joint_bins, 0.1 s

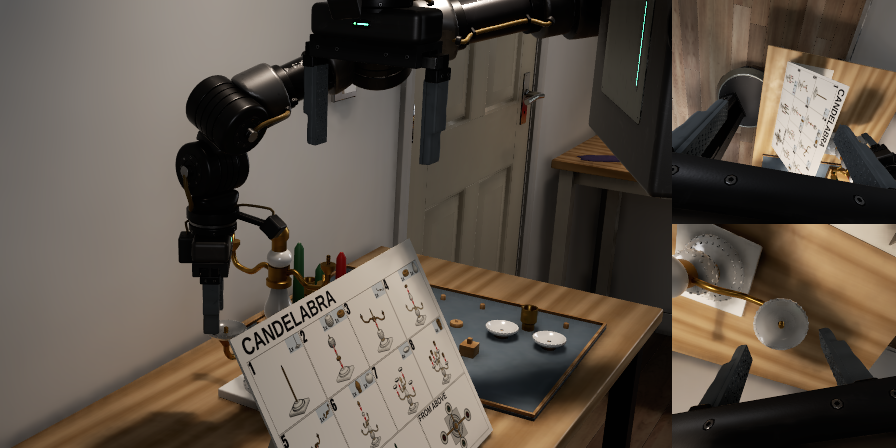R joints 81 -12 -125 31 -64 22 135, 634 -56 976, 0 0 -100, -11 99 0, 71. L joints 138 42 -121 126 -73 30 -130, 419 294 1308, 0 0 -100, 87 -50 -1, 110. Torso joints 929. Camera 399 1167 1507, 5 -95 -31, -100 -7 3

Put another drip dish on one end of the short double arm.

135 128 123 125 125 139 124 164 128 127 128 128 128 128 128 255 128
